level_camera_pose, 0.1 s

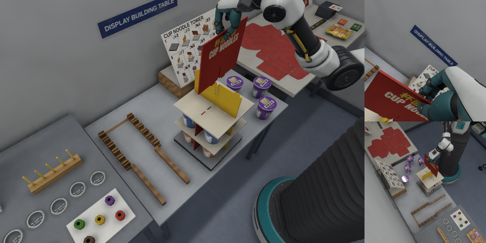R 123 370 600, -5 99 10, -68 -10 72, 0, tips 15 39 124, 24 52 125, 6 53 125, -10 43 56, -22 42 51. Base. Camera 975, 0 80 60, 100 0 0
R531593400495599510432490572000t500500500i500500500m500500500r500500500l500500500 B500500500

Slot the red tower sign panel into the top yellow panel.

R530599400497599510432491573001t501515495i498492497m500493496r500499501l501500500
